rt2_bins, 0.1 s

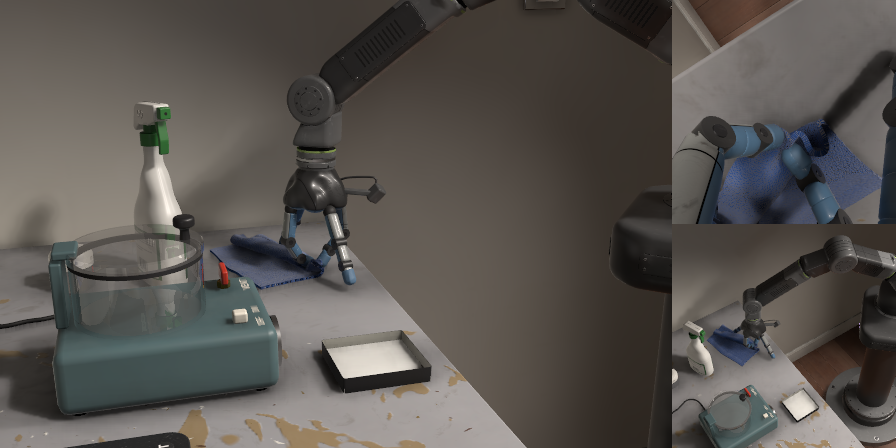R 564 229 739, 2 3 -100, 48 87 4, 4, tips 0 -11 143, 102 0 139, 0 8 141, -102 0 139. Camera -48 1204 1145, 49 -83 -29, -86 -50 -1

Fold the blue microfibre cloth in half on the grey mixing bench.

0 129 129 133 130 127 134 255 128 128 128 128 128 128 128 127 128 128 128 128
